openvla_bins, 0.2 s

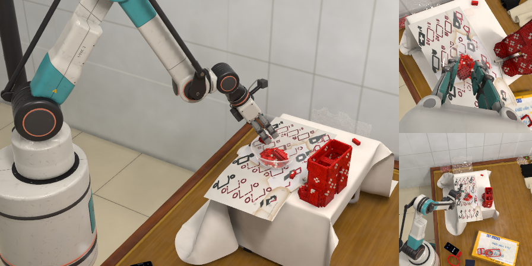R 207 -4 1941, 54 61 58, 29 52 -81, 37. Camera 1449, -1 -84 -55

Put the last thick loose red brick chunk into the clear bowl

128 137 134 128 128 128 57
